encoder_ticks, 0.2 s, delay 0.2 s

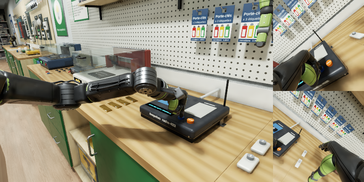R joints 128 29 -106 80 -86 75 -129, 575 -133 1224, 0 0 -100, 100 0 0, 96, tips 15 -12 123, 21 106 124, 4 106 125, -13 107 122, -28 104 102. L joints 58 28 -60 98 19 -77 58, 607 101 952, 27 0 -96, -96 0 -27, 0, tips 21 -44 80, 17 -47 124, 6 -43 74, -10 -40 66, -22 -39 60. Torso joints 428. Camera 134 -243 1255, 58 74 -34, 77 -63 -4
3510,2375,845,2959,1068,2906,576,96,15,-12,123,21,106,124,4,106,125,-13,107,122,-28,104,102,2710,2364,1361,3165,2260,1176,2710,0,21,-44,80,17,-47,124,6,-43,74,-10,-40,66,-22,-39,60,428

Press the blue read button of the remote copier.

3509,2374,845,2958,1069,2906,576,96,15,-12,123,21,106,124,4,106,125,-13,107,122,-28,104,102,2711,2363,1363,3163,2266,1174,2706,0,21,-44,80,16,-50,125,6,-43,74,-10,-40,66,-22,-39,60,428
